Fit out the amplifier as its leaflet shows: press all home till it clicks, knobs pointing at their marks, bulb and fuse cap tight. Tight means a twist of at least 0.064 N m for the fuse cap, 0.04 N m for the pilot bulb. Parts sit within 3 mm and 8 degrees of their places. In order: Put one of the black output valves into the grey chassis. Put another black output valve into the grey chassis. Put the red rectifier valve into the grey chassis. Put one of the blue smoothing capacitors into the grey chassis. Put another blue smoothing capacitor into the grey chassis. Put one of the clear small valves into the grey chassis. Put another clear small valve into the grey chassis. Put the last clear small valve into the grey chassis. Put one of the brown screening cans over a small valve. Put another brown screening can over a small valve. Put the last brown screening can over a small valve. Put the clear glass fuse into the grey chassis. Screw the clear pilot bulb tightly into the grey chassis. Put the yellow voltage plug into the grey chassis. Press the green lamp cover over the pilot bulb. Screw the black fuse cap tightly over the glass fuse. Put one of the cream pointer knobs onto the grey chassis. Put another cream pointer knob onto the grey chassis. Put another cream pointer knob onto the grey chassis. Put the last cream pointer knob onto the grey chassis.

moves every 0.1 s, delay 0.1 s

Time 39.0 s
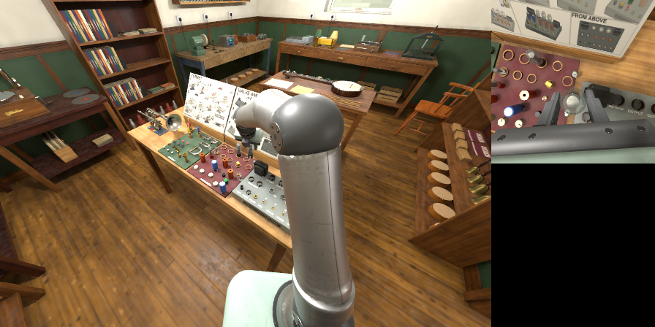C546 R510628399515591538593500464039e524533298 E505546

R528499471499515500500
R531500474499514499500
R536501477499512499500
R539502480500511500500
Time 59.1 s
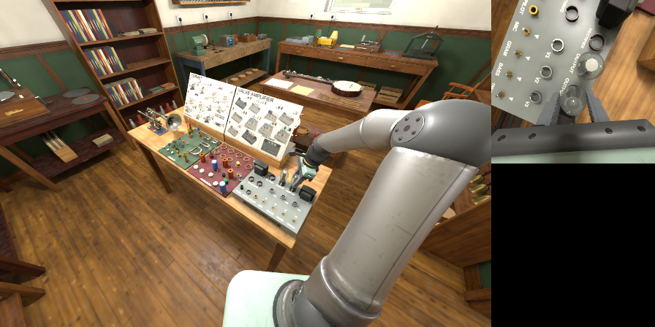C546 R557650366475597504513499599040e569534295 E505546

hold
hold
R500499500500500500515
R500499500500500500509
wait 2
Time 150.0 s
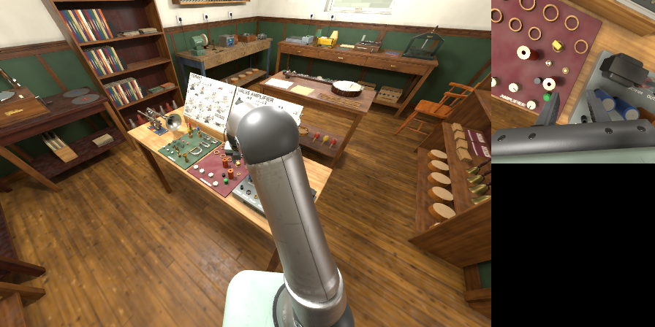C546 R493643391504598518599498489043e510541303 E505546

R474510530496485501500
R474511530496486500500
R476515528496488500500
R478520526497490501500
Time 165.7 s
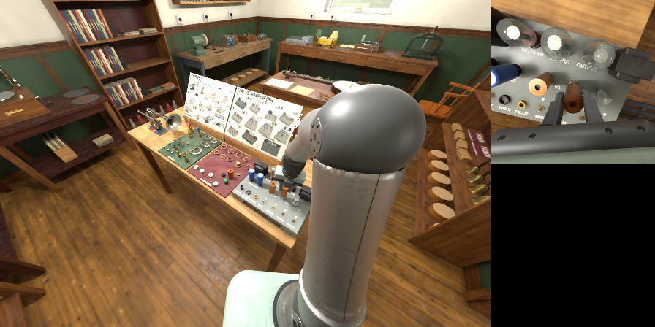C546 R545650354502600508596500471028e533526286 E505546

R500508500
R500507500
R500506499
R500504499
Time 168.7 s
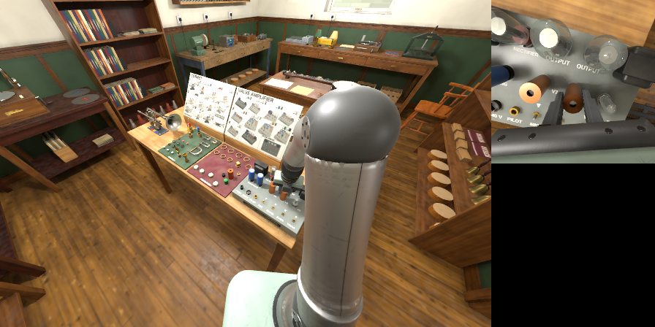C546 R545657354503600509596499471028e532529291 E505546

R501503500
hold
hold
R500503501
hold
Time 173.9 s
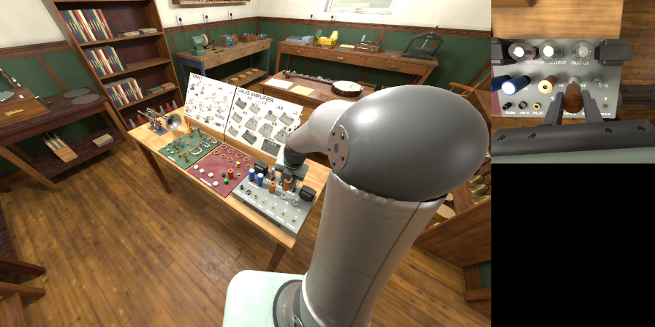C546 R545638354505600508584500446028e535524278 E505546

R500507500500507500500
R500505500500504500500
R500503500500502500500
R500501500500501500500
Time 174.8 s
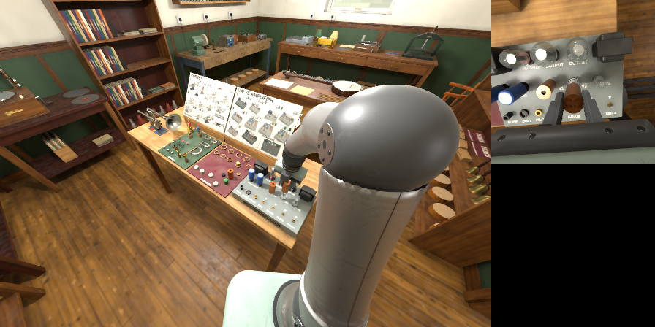C546 R545642354506600507579500438028e533524280 E505546

R501503500
R500506501
R500508501
R500509501
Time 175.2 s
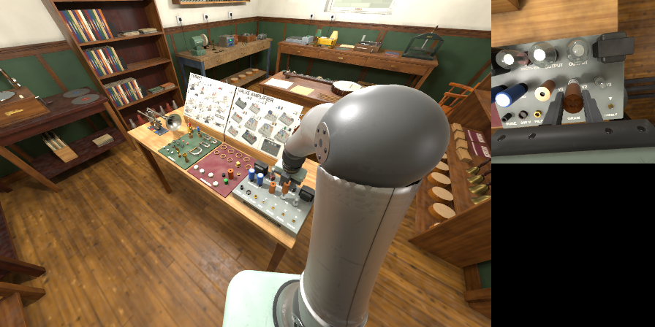C546 R546644354506600507579500438028e533525282 E505546

R500509500
R500510500
R500510500
R500510499
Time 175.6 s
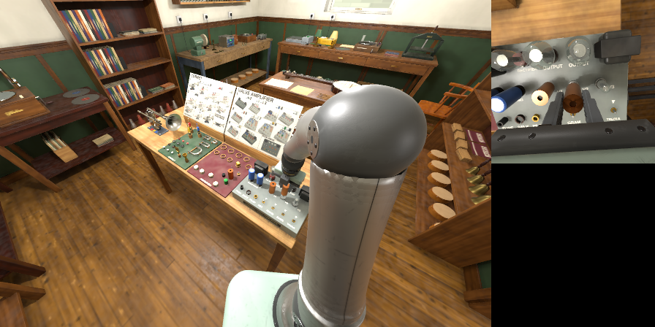C546 R546648355506600507579500438028e532526285 E505546

R500509499
R500509500
R500508500
R500505500
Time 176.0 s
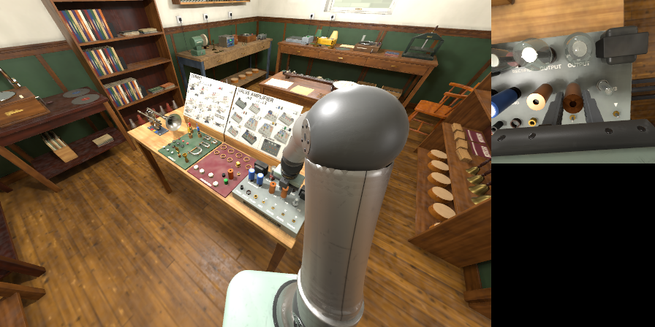C546 R546652354506600507579500438028e531527288 E505546

R500502500
hold
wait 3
R499501500
hold
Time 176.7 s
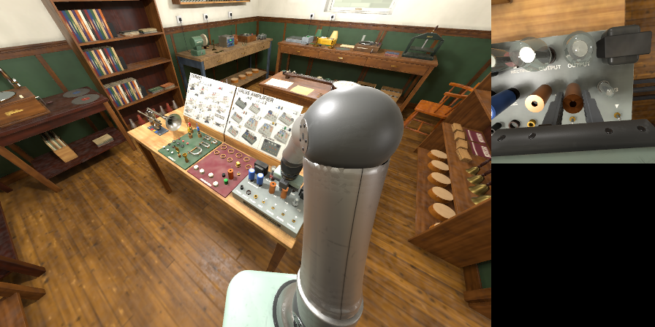C546 R546653354506600507579500438028e531528289 E505546

R500501500
R501502500500500501500
R500503500
R500503500
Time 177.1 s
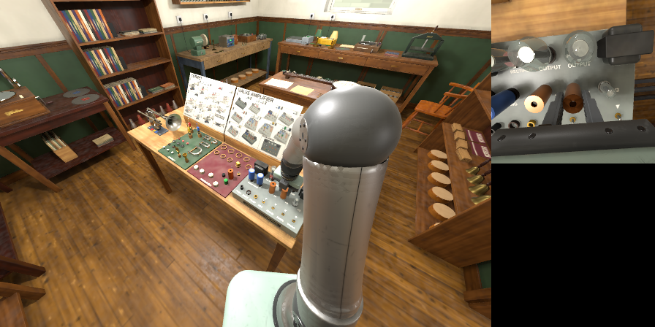C546 R545654354505600507579500438028e531528290 E505546

R500503500
R500503500
R500503500
R500503500
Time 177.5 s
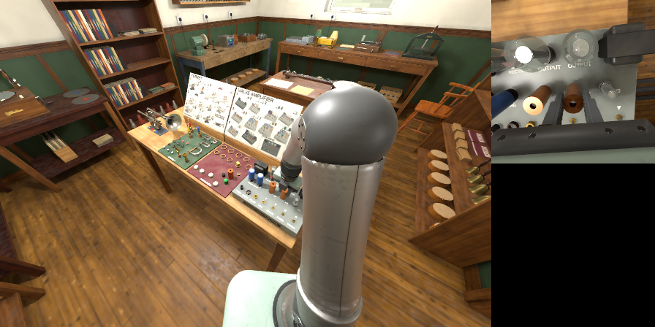C546 R545655354505600507579500438028e531528291 E505546

R500503500
R500503500
R500502500
R500501500
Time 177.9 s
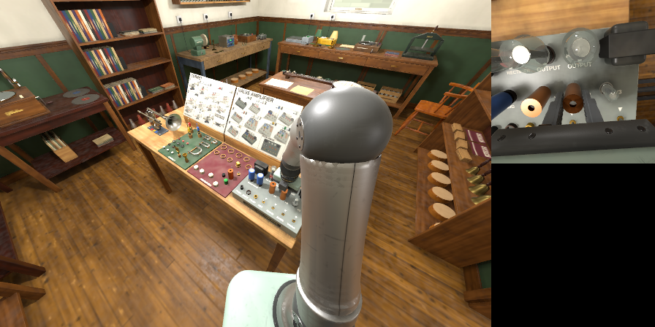C546 R545656354505600507579500438028e531529292 E505546

hold
R500501500
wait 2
R500501499500500500490
hold
R501501499
hold
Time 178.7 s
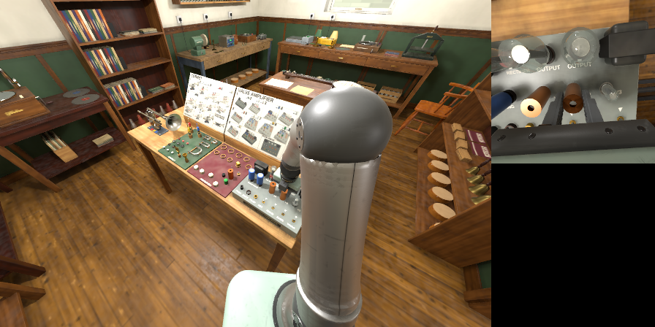C546 R545657354505600507579500438028e531529292 E505546

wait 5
R500502500
R500503500
R500504500
R500505500
R500507500
R501508500
R501509500
R501510500
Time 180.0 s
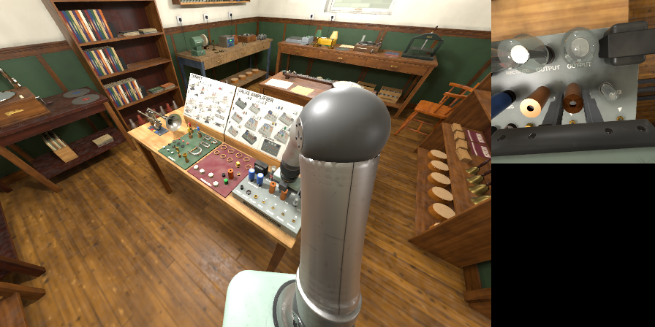C546 R546657355505600507579500438028e531529292 E505546

R501511500
R501512500
R501513500
R501514500
hold
R500515500
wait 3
R501514500
hold
R501513500
R500511500
R500510500
R500509499
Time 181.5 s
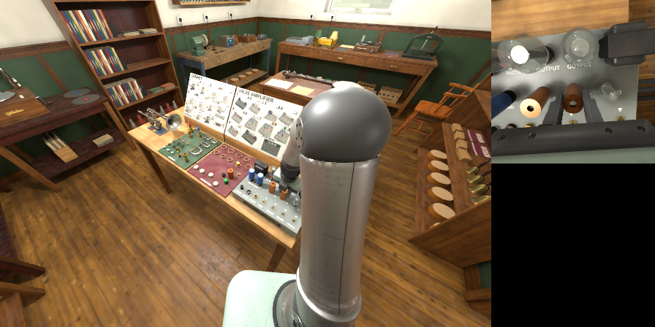C546 R546657355506600508579500438028e531529292 E505546

R500507499
R500506499
R500504499
R500503499
R500502499
R500501499
R500500499
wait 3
R500498500
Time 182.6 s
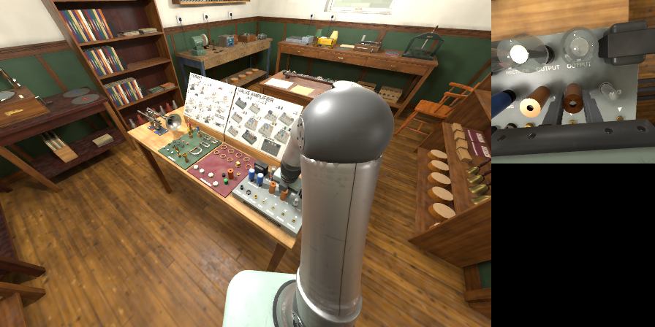C546 R546657354505600507579500438028e531529291 E505546

R500495500
R500491500
R500489500
R500486500
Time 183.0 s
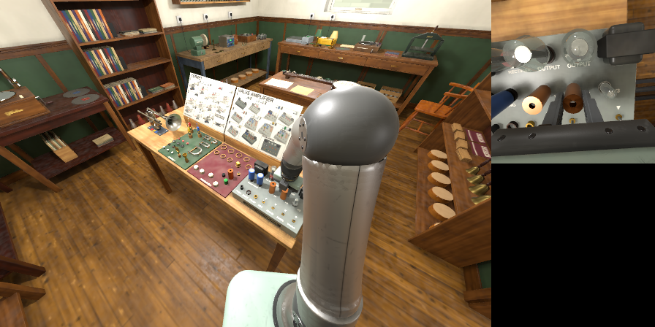C546 R546655354505600507579500438028e531528290 E505546

R500483501
R500482501
R500482500
R502483498500499500500
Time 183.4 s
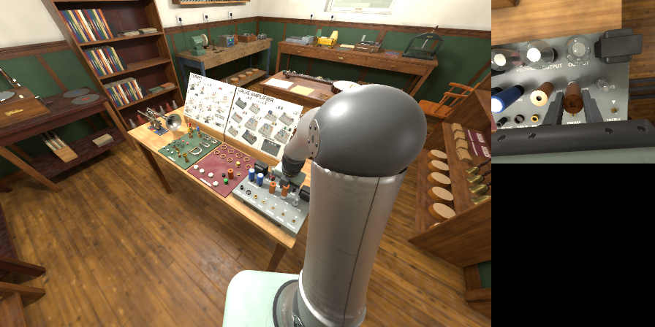C546 R546647354505600507579500438028e533526284 E505546

R505484496500497500500
R509486493500495500500
R512489491500493499500
R515494489500493499500
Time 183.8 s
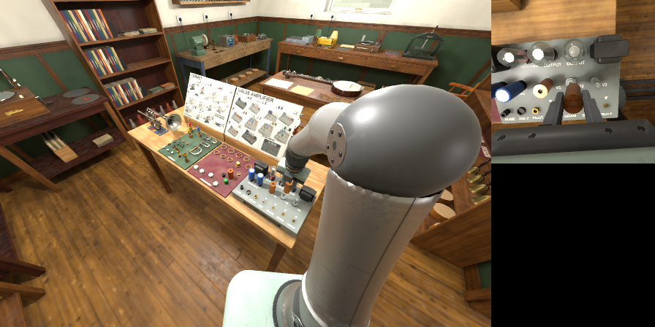C546 R548640352505600508581501442028e536524278 E505546

R517498488500494500500
R516501488500496500500
R513505489500498500500
R509506493
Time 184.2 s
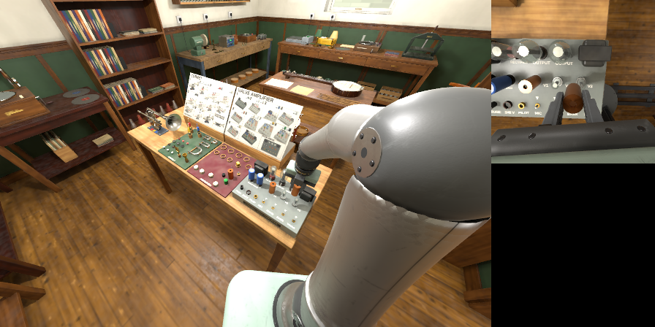C546 R555638347505600508586500449028e539522273 E505546

R506506496
R502504498
R500503499
hold
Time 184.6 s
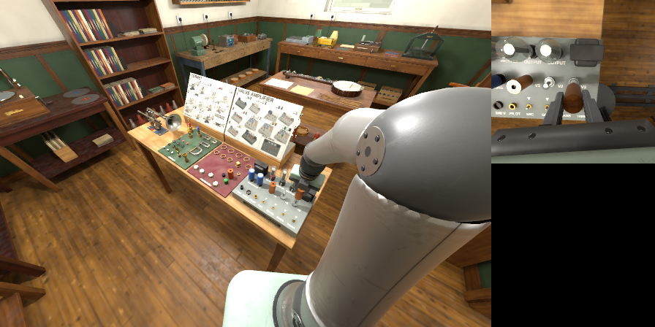C546 R557641345505600509587500450028e540522273 E505546

hold
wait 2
R500501501
R500503501
R500504501
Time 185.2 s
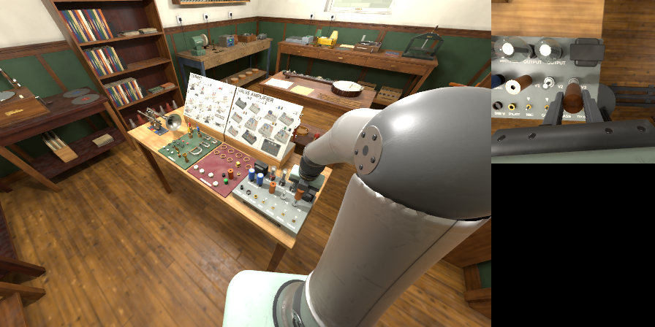C546 R557641345505600509587500450028e539522274 E505546

R501506500
R501509500
R500512500
R500513500
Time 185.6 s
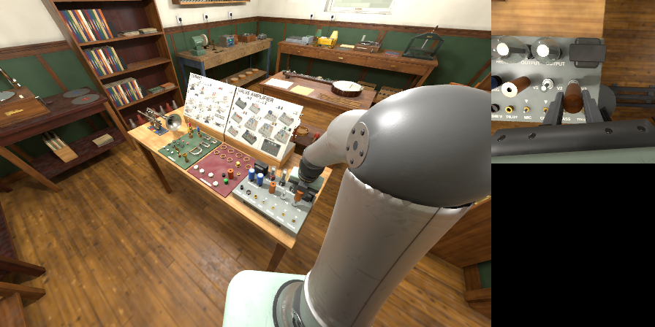C546 R558645345505600508587500450028e539523276 E505546

R501513500
R501513500
R500512500
R500509500
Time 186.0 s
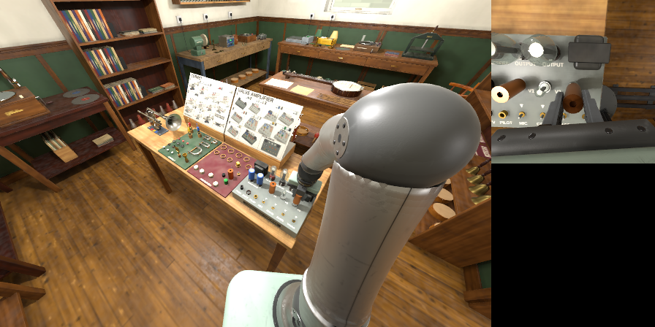C546 R558651345505600508587500450028e538524281 E505546

R500506500e495502506
R500504500
hold
R500501500
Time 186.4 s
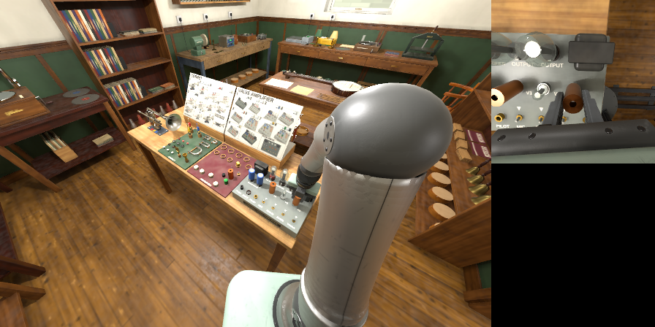C546 R558653345505600509587500450028e536525284 E505546

hold
R500500500
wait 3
R499500500
R499501499
R499502499
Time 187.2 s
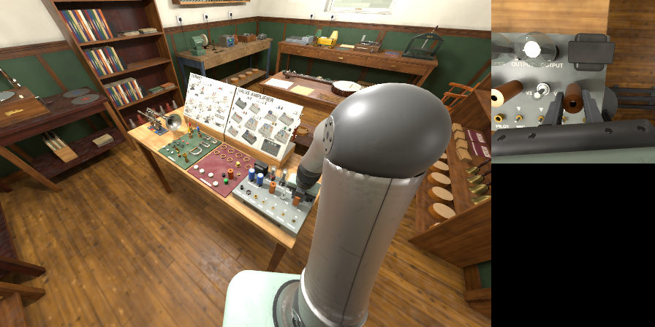C546 R558653346505600509587500450028e536526284 E505546

R499502500
R500502501
R500503500
R500504500
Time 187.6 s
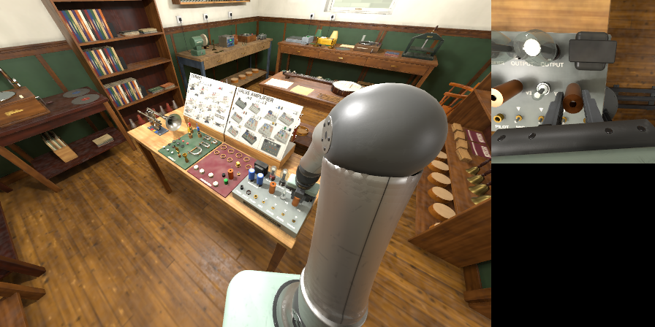C546 R557654345505600508587500450028e536526285 E505546

R500503500
R500503500
R500503500
R500503500
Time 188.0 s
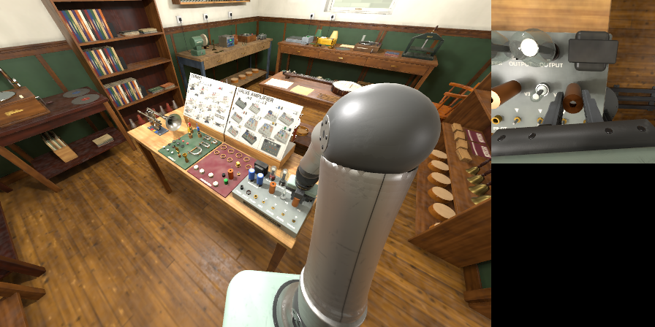C546 R557656345505600508587500450028e536526286 E505546

R500502500
hold
hold
R499501500
hold
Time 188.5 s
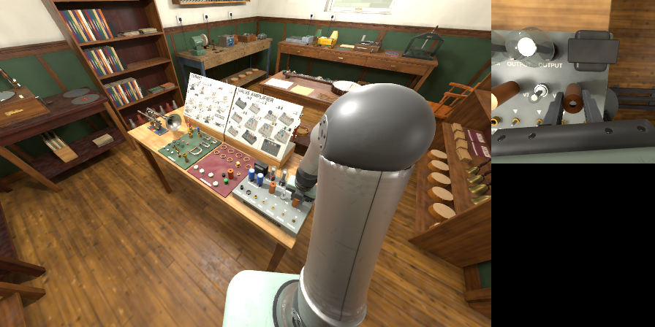C546 R557657345505600509586500450028e536527287 E505546

hold
hold
R500501500
R500502500
R500503500
R499504500
R499505500
R499506500
hold
R499507501
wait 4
R499506500
R499505500
R499504500
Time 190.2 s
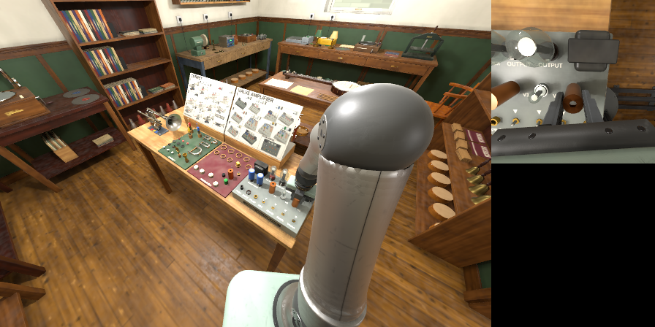C546 R557657345505600509587500450028e536527288 E505546

R499502500
R499501500
R499500501
R499499501
hold
R499498501
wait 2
R499498500500500500515
R499498500500500500512
hold
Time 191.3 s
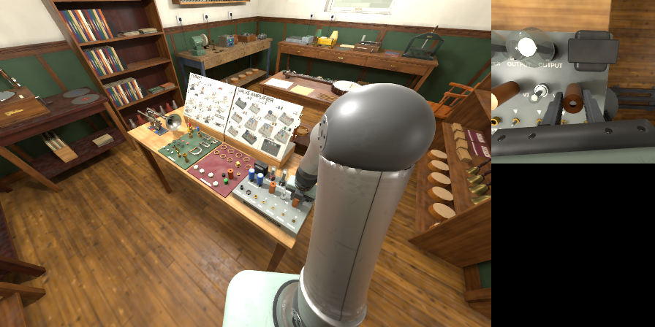C546 R557656345505600509586500450043e536526287 E505546

hold
R500499500
R501496500
R501491500
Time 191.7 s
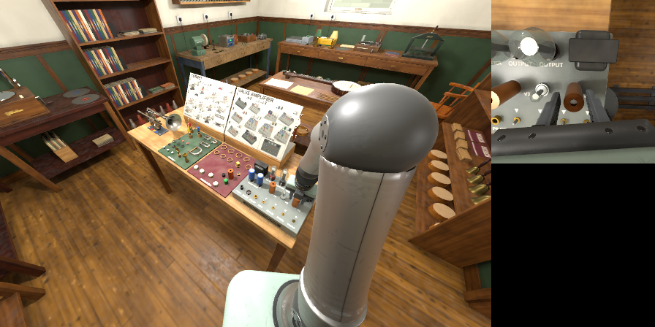C546 R557656345505600508586500450040e536526286 E505546

R501486500
R499484501
R495484503
R490487506499500500500
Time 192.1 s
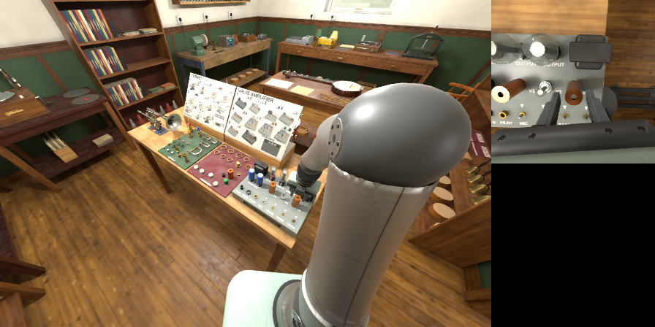C546 R557649346505600508586500450040e537525282 E505546

R486491510498500501500
R483497513498500501500
R482501514498500501500
R483505512
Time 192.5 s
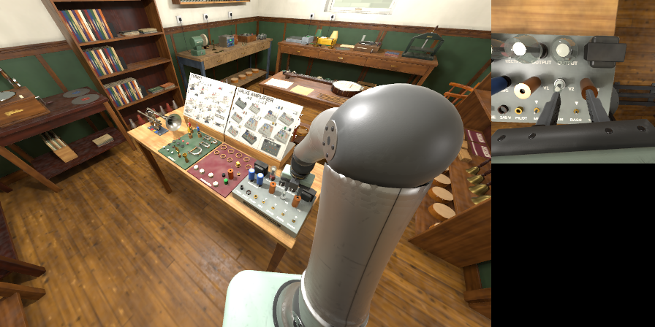C546 R550646350504600506586500450040e535525281 E505546

R488509510499500500500
R492513506
R496517502
R499517500500500501500
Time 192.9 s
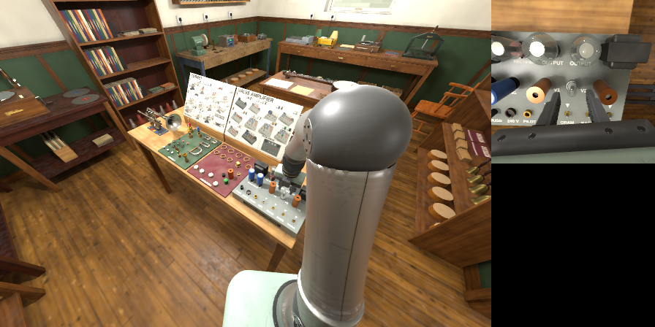C546 R546651354504600505587499450040e532527288 E505546

R499516500
R499513500
R500508501
R500505501
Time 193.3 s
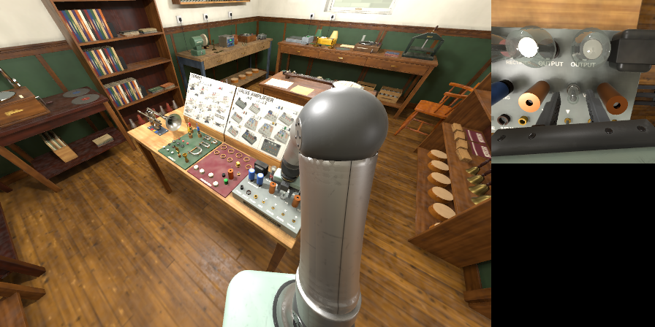C546 R545657354503600504587500450040e531529293 E505546

hold
R500500500
hold
hold
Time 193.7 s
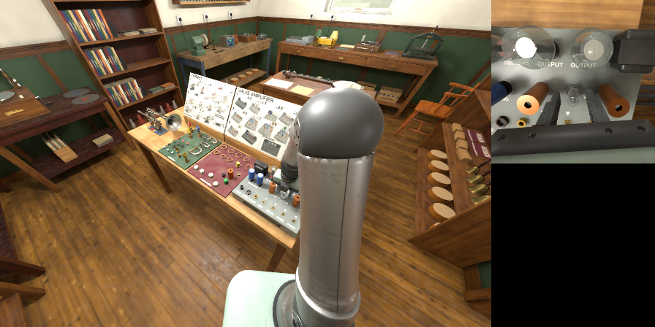C546 R545658354503600504587500450040e530530294 E505546

R500500500500500500495
hold
R500500500500500500495
R500500500500500500495
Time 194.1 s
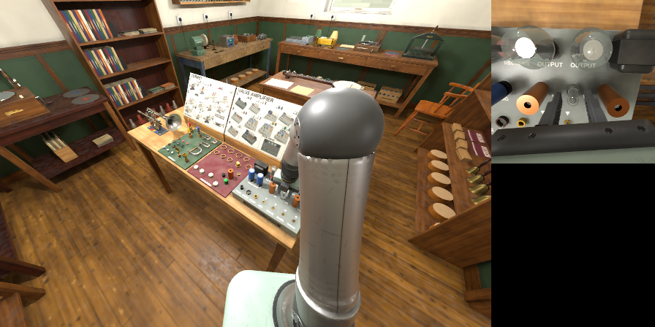C546 R545658354503600504587500450033e531530294 E505546

R500500500500500500495
R500500500500500500495
R500500500500500500495
R500500500500500500495
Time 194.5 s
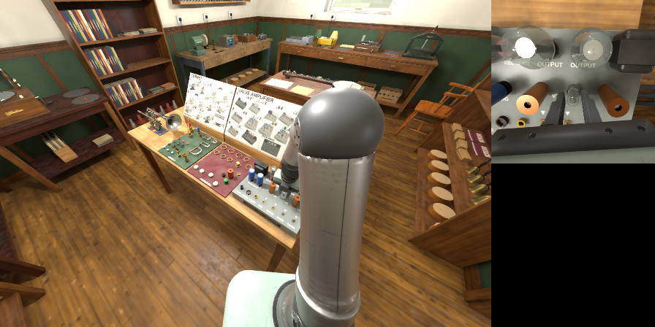C546 R545658354503600504587500450023e531530294 E505546

R500500500500500500495
R500500500500500500495
R500500500500500500495
hold
R500500500500500500495
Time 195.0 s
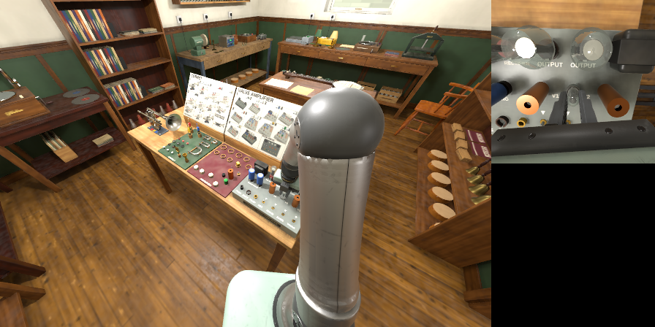C546 R545658354503600504587500450017e531530294 E505546

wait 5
R500499500
hold
hold
hold
R500498500
hold
hold
R500497500
hold
hold
hold
R500498500500500500490
hold
R500499500
R500501500
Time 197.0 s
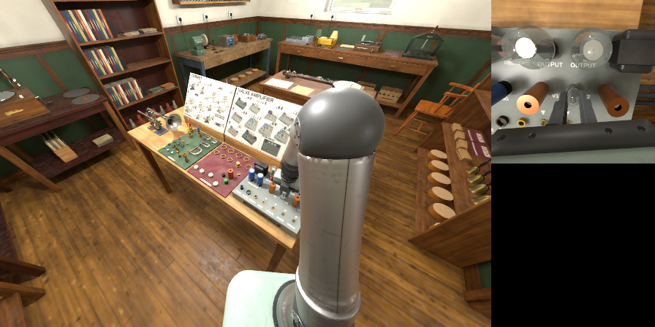C546 R545658354503600504587500450017e531530294 E505546

R500502500
R500503500
R500505500
R500506500
R500507500
R500508500
R500510500
hold
R500511500
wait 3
R500510500
R500508500
R500506501
R501504501
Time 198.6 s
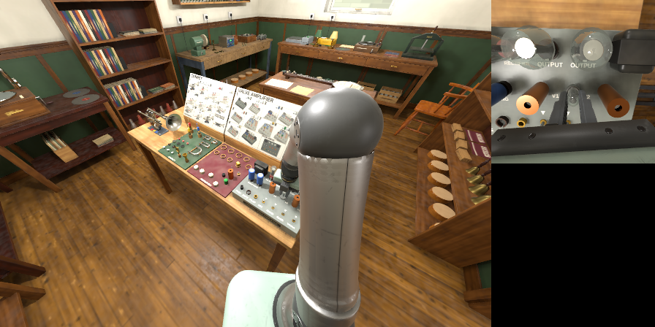C546 R545658354503600504586500450017e531530295 E505546

R501502501
R501501501
R500499501
R500498501
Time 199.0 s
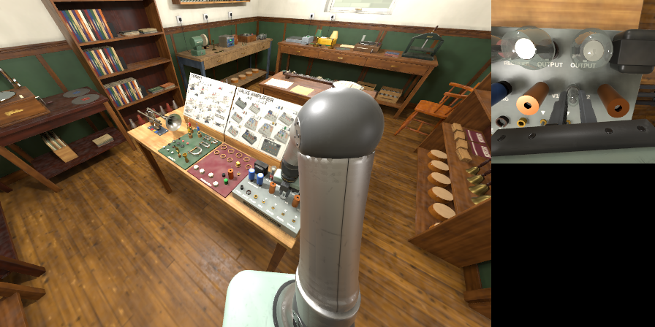C546 R545658354503600504587500450017e531530294 E505546

hold
hold
R500498501501500500526
hold
hold
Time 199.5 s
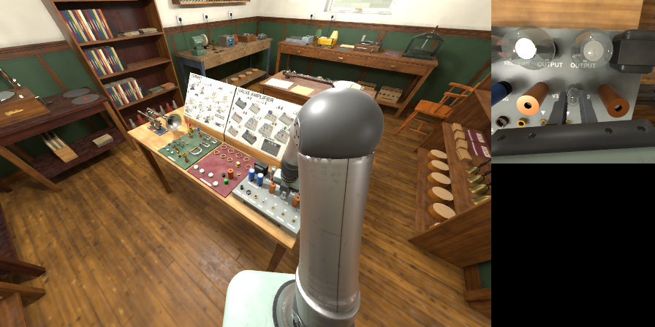C546 R545658354503600504587500450032e531530294 E505546

hold
R500499499
R500495499
R500490499
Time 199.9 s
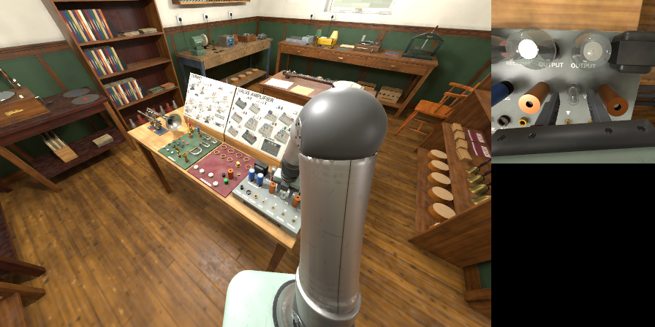C546 R545657354503600505587500450043e531530293 E505546

R500484499
R498479500
R496477500
R490478503500498499500
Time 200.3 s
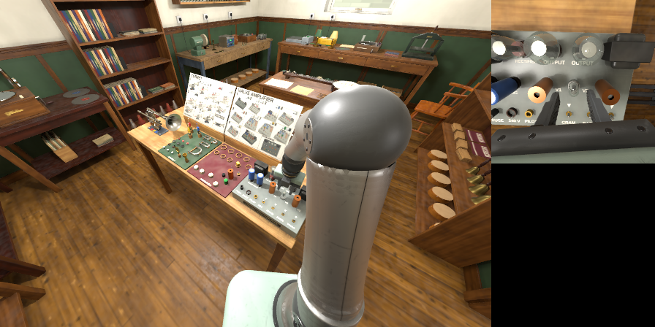C546 R545649354503600505587500450043e532527288 E505546

R482481506501497499500
R472486510501496499500
R465490514501494499500
R461494518501493500500
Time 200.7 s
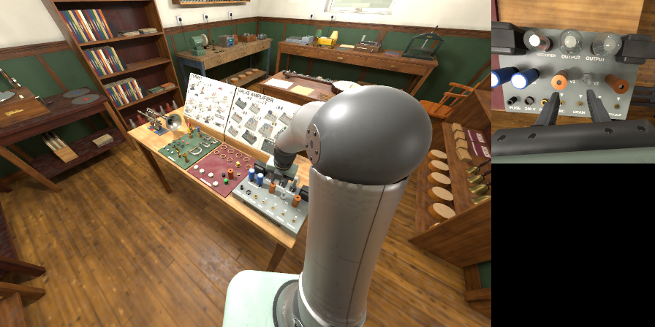C546 R535641357504600506589499455043e531525283 E505546

R460497519501494500500
R461499521501494500500
R462500524500494500500
R462500526500495500500
